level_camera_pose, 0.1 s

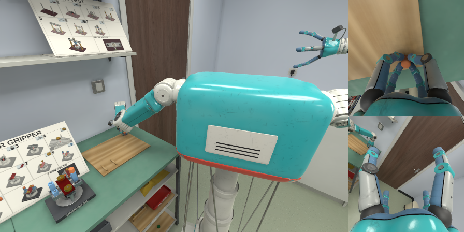R 575 49 782, -79 14 59, 61 8 79, 126, tips 0 -73 123, 72 0 123, 0 72 123, -72 0 123. L -362 640 986, 0 100 0, -99 0 15, 15, tips 0 14 123, 14 0 123, 0 -15 123, -15 0 123. Base. Camera 668, 0 45 89, 100 -1 0
R644512445421514559561508579126t500500500i500500500m500500500r500500500 L409660496500600500401500515015t500500500i500500500m500500500r500500500 B500500500

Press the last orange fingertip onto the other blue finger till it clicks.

L409651496497600503401497513000t500490495i484500492m500515492r515500493
